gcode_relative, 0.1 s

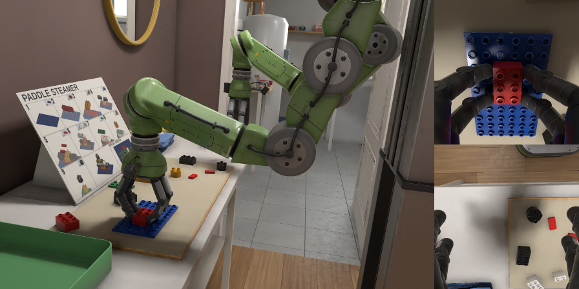R 347 -300 148, 0 0 -100, 0 100 0, 126, tips 18 -74 147, 18 74 147, -18 74 147, -18 -74 147. L 471 194 38, 0 0 -100, 100 -3 0, 30, tips 18 23 146, 18 -22 145, -18 -22 145, -18 24 146. Base. Camera 166 985 433, 18 -95 -26, -98 -20 6

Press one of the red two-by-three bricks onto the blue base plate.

T2 G91 G1 X0.0 Y0.0 Z0.0 A0.0 B0.0 C0.0 S34.6
T2 M100 (thumb) 0.0 2.3 0.0
T2 M100 (index) 0.0 -2.2 0.0
T2 M100 (middle) 0.0 -2.4 -0.2
T2 M100 (ring) 0.0 1.6 0.0
